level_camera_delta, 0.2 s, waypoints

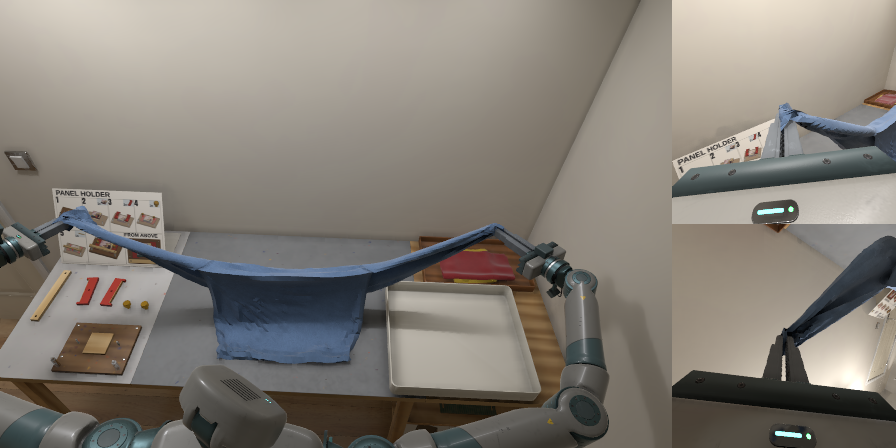R 497 907 887, -49 14 86, -87 0 -50, 6. L -763 908 936, 53 13 84, 84 0 -54, 3. Base. Camera 1349, 1 70 71, 100 -2 0

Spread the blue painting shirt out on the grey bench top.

R501511503500501500499 L500511504500500500499 B500500500
